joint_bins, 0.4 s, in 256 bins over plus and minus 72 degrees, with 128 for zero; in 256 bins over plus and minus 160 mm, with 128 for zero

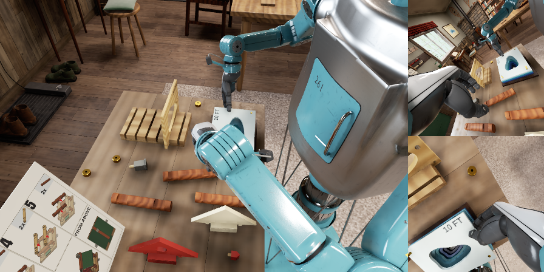R joints -24 44 12 124 65 -86 113, 273 -292 67, 10 85 -52, -9 -51 -85, 0, tips 16 43 123, 21 55 126, 8 56 127. L joints 55 33 -47 108 82 -72 -25, 432 45 233, 2 -18 -98, -12 98 -18, 43, tips 15 -18 124, 21 -76 125, 4 -76 125. Torso joints 359. Base. Camera 525 466 748, -14 -68 -72, -98 20 1

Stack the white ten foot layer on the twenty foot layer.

121 130 138 126 134 128 121 6 128 121 130 129 136 129 129 134 129 128 128 128 128 128 128 128 113 128 128 128 128 128 128 128 128 128 128 128 128 128
